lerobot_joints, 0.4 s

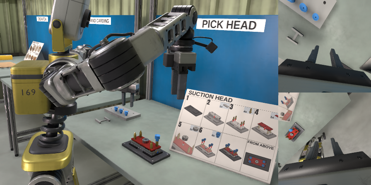R joints 129 59 -100 105 -64 108 -132, 379 -278 372, 0 0 -100, 0 -100 0, 40. L joints 102 84 -113 122 -94 81 -89, 334 358 127, 0 0 -100, 80 -60 0, 38. Torso joints 478. Base. Camera 133 -929 563, 19 94 -27, 98 -19 3
{"right_j1.pos": 129.3, "right_j2.pos": 59.2, "right_j3.pos": -100.2, "right_j4.pos": 105.0, "right_j5.pos": -64.3, "right_j6.pos": 107.5, "right_j7.pos": -132.3, "right_grip.pos": 37, "left_j1.pos": 102.3, "left_j2.pos": 84.4, "left_j3.pos": -112.6, "left_j4.pos": 122.0, "left_j5.pos": -94.1, "left_j6.pos": 80.7, "left_j7.pos": -88.9, "left_grip.pos": 35, "t1.pos": 478.2, "forward.pos": 0.0, "left.pos": 0.0, "turn_left.pos": 0.0}

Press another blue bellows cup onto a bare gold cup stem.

{"right_j1.pos": 129.2, "right_j2.pos": 59.2, "right_j3.pos": -100.3, "right_j4.pos": 105.1, "right_j5.pos": -64.4, "right_j6.pos": 107.5, "right_j7.pos": -132.3, "right_grip.pos": 37, "left_j1.pos": 103.4, "left_j2.pos": 97.6, "left_j3.pos": -111.2, "left_j4.pos": 113.8, "left_j5.pos": -94.9, "left_j6.pos": 83.5, "left_j7.pos": -103.0, "left_grip.pos": 35, "t1.pos": 478.9, "forward.pos": -0.2, "left.pos": 0.0, "turn_left.pos": 0.0}
